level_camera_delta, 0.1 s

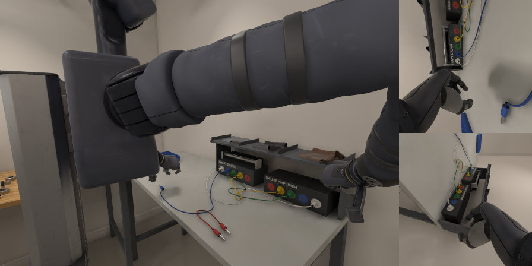R 420 262 514, 68 62 41, -51 0 86, 12, tips 14 28 124, 15 66 125, 7 43 74, -10 40 66, -22 39 60. L -149 350 936, -11 69 72, -98 3 -17, 11, tips 15 -28 125, 15 -66 126, 6 -44 75, -10 -41 66, -21 -40 59. Base. Camera 432, 0 15 99, 100 2 0

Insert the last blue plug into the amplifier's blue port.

R500500500500500500501t500500500i500500500m500501500r500500499l500500500 L483509490501487504499t500500500i500500500m500500500l500500500 B500500500
